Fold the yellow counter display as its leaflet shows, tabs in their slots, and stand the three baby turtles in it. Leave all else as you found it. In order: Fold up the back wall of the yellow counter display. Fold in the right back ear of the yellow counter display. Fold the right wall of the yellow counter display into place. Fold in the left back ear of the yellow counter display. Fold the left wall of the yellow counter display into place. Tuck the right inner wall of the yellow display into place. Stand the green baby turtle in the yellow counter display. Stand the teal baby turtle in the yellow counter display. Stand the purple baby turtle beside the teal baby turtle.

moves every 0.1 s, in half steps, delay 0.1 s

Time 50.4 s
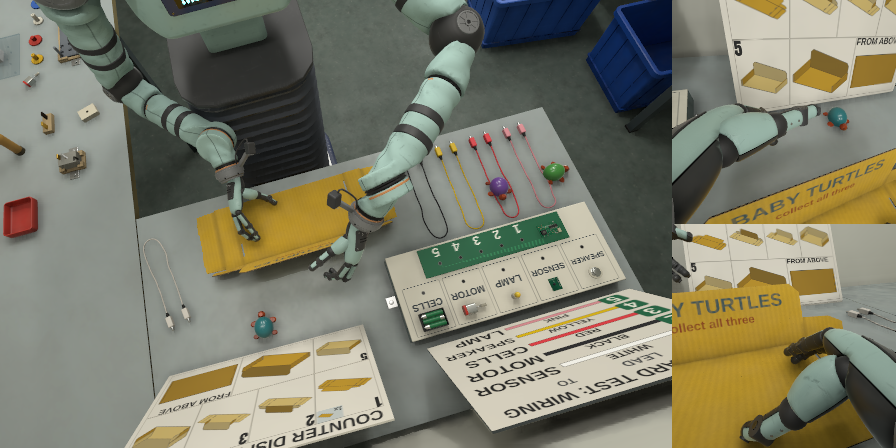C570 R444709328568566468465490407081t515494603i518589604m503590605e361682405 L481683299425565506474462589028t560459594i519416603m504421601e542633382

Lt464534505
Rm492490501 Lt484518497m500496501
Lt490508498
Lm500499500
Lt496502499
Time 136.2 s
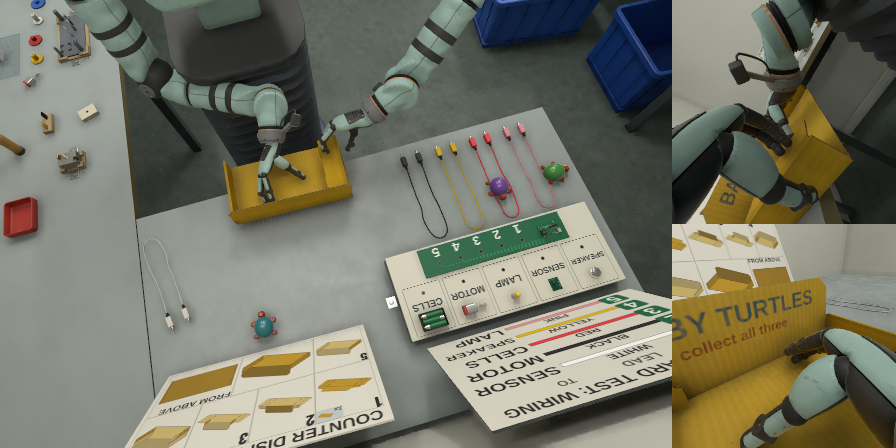C570 R457709346551566445432492427081t512489603i518589604m503590605e380682408 L486702370470589466590538521042t513491605i516436605m504438605e556620424

L495522496507500475500t500495500
Rm492483501 L497528495506500479500i502504501
L497534495506500479500i502505502
Rt486508500 L495538494508500473500i503505502
L496544493511500468500i504505503
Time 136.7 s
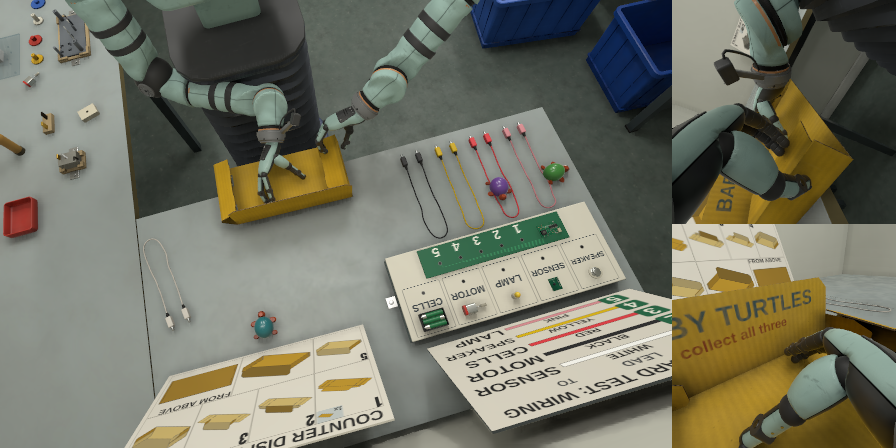C570 R457709347551566445432491427081t514489603i518589604m504591605e380681408 L485701371486594469595522522034t513484605i514436604m503438605e555615418

Rm491482501 L498550491513498462500i505505503
R501504490502500501500 L503502490499500502500t500501500i505502503m500499500
Rt487506499m489482501 Li505499504
Rm493489500 Li505499501
Rt492506500m495491501 Li503498501
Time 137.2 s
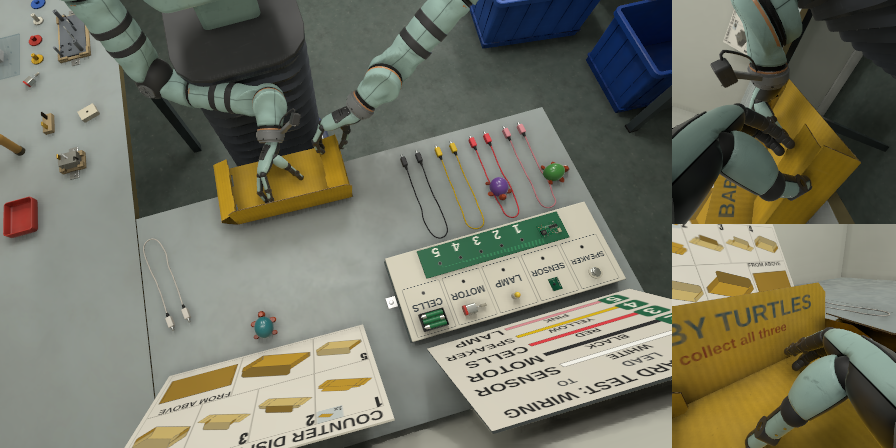C570 R456708346550565444432490428081t508490603i518589604m497582605e380682408 L484700370488595470596519521034t513485605i519439607m503437605e555612416

Rt494506500m497493501 Li502499500
Rt495506500m497494501
Rt496505500m498495501
Rt497505501m498496502 Li501499499
R501512498t498505501m499497502
Rt499504501m499498502 Li500499499
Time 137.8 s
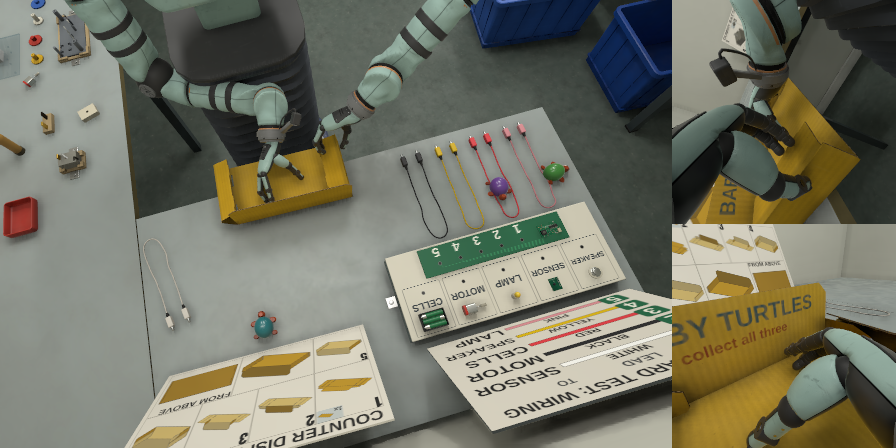C570 R457708346550566444432490428081t508492603i518589604m498584605e380682409 L485700370489595470596518522035t513485605i520437606m503437605e555612416

Rt499504500m499499501 L500508500502500499500
Rt500503500m499500501 Li500499500
Rt500503500m499501501 Li500500501
Rt500502500m500502500 Li500500501
Rm500502500 Li500500501
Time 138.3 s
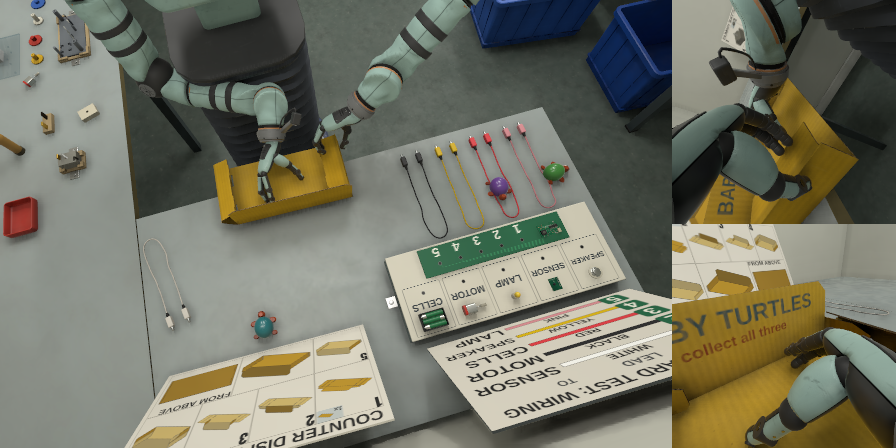C570 R457709346550566444432490428081t511494603i518589604m500585606e380682409 L485700370489595471596518522035t513485605i518436605m503437605e554612415

Rt499500499m500503500
Rm501503500
Rt498501500m500503500
Rm500503499
hold
Rm499503499
R499504498500500500500 Li500500501
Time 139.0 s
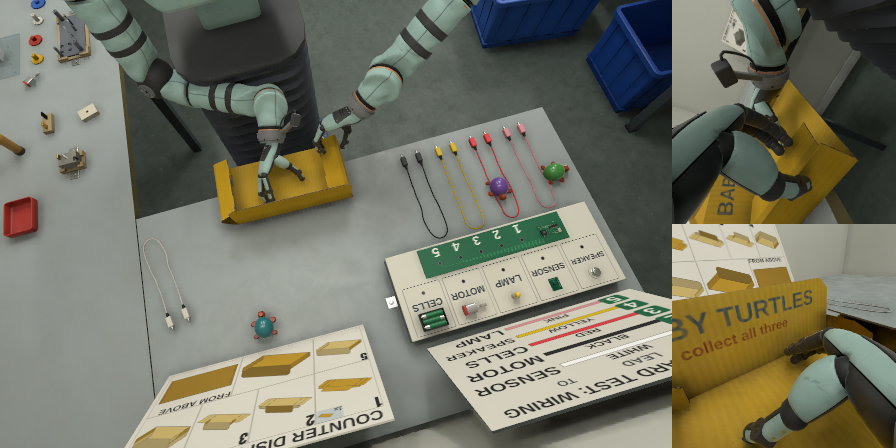C570 R457709346551566445432492427081t513494603i518589604m504589605e380682408 L485700370489595471596518522035t513485605i518437605m503437605e554612415

hold
hold
Rm499501500
Li500499500
hold
Rm499500500
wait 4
Li500500499
hold
Rm498499500
Li500500501
hold
hold
hold
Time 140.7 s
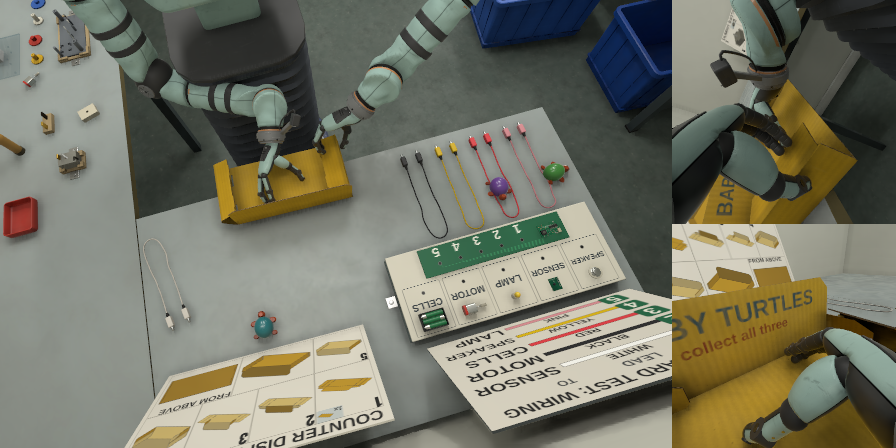C570 R457709346552566445432492427081t514494603i518589604m504590605e380682408 L485700370489595471596518521035t513485605i517437605m503437605e554612415

hold
hold
Rm498499501
hold
hold
hold
Li501500501
hold
hold
Rm498498500
Li500500501
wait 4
Li501500500
hold
Li501500499
hold
hold
hold
Li500500501
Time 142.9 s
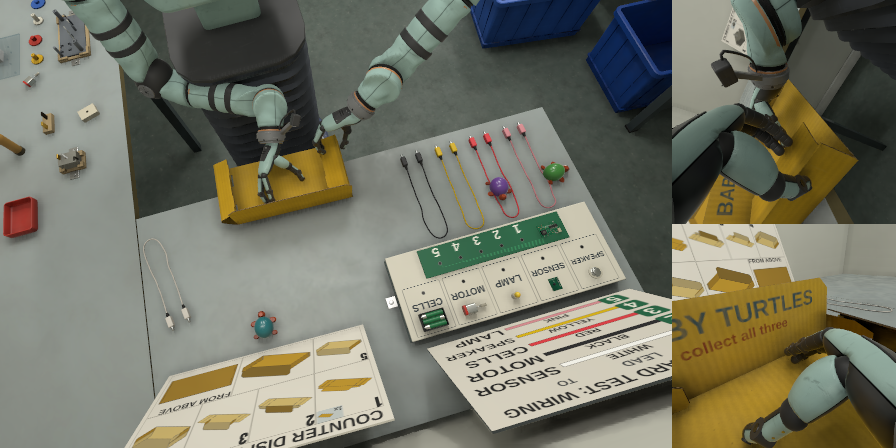C570 R457709346551566445432492427081t514493603i518589604m504590605e380682408 L485700370489595471596518522035t513485605i518437605m503437605e554612415

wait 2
Rm498498500
hold
R501494498
R499478498
R498456499500498500500t498501500
R498434501500492500500t501497501e487498494 Li499501500
R495418503500484500500t502496500m501501500e480498484 L498500499i499502500
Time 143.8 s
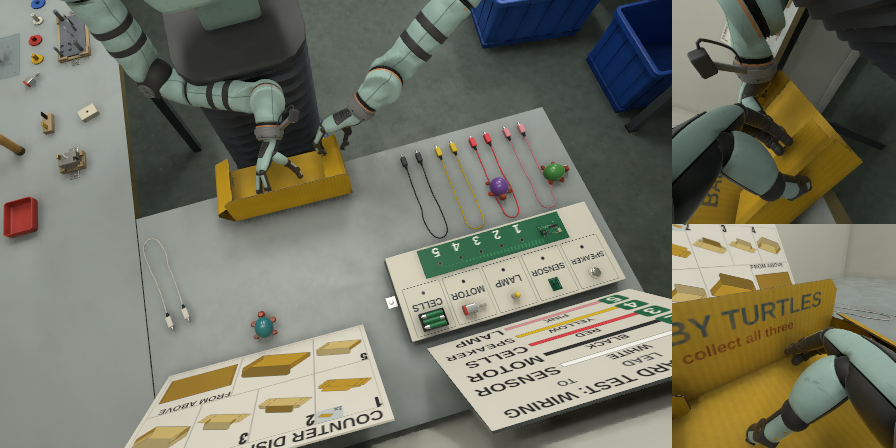C570 R457703346552566446433492426081t511494603i518589604m502588605e380682409 L485701370489595471596517522036t513485605i518435606m503437605e554612415

R493406504499476502500t502496500m502501500e473498478
R494408500499470502500e473498469
R495420488499468502500m501501500e473492457 Li500502500
R498442477499466502500e467486443
R500466465498464501500
